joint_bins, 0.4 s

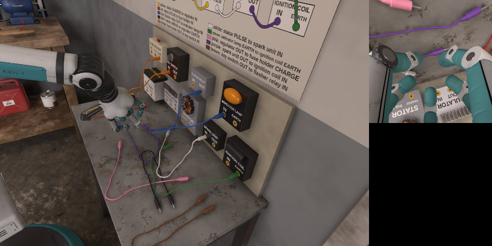R joints 26 -5 109 25 55 -54, 554 -146 93, 49 14 -86, 82 27 51, 42, tips 0 -29 147, 28 -9 147, 17 23 147, -17 23 146, -27 -9 146. Torso joints 347. Base. Camera 216 -711 553, 59 55 -59, 71 -70 5

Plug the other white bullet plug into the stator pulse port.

130 135 121 136 129 178 68 128 128 128 128 128 128 128 128 128 128 128 128 128 128 128 128 128 128 128
